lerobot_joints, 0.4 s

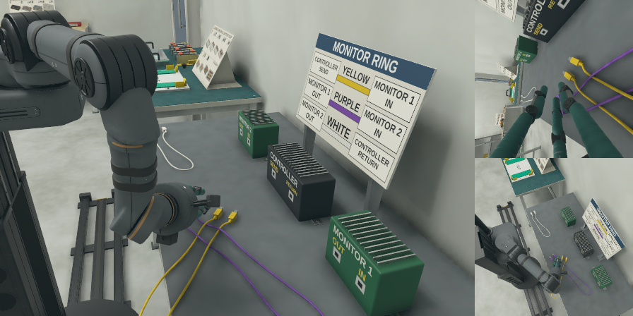R joints 68 -6 84 105 46 68 3, 394 -182 61, 48 75 -47, 60 -66 -45, 28. Torso joints 880. Base. Camera 267 -932 560, 25 86 -45, 96 -28 0
{"j1.pos": 68.1, "j2.pos": -5.8, "j3.pos": 83.6, "j4.pos": 104.8, "j5.pos": 45.8, "j6.pos": 68.5, "j7.pos": 2.8, "grip.pos": 22, "t1.pos": 880.0, "forward.pos": 0.0, "left.pos": 0.0, "turn_left.pos": 0.0}

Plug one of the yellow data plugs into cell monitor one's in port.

{"j1.pos": 65.6, "j2.pos": -6.5, "j3.pos": 86.1, "j4.pos": 98.7, "j5.pos": 46.1, "j6.pos": 70.2, "j7.pos": 5.8, "grip.pos": 22, "t1.pos": 880.0, "forward.pos": 0.0, "left.pos": 0.0, "turn_left.pos": 0.0}
